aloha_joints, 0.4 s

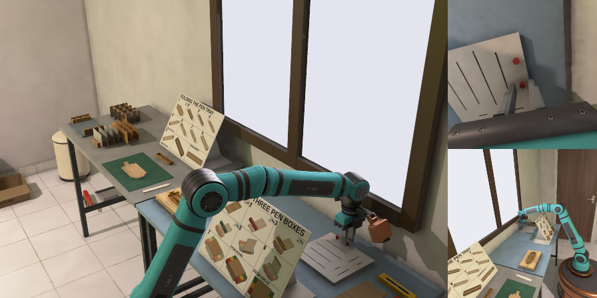R joints -2 22 83 0 75 78, 871 30 42, 0 0 -100, 97 25 0, 24. Base. Camera -23 -1205 1115, 29 85 -43, 94 -34 -2
[-0.037, 0.388, 1.452, 0.001, 1.301, 1.355, 0.22, 0.000, 0.000, 0.000]

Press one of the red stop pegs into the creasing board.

[-0.037, 0.390, 1.461, 0.001, 1.290, 1.354, 0.22, 0.000, 0.000, 0.000]
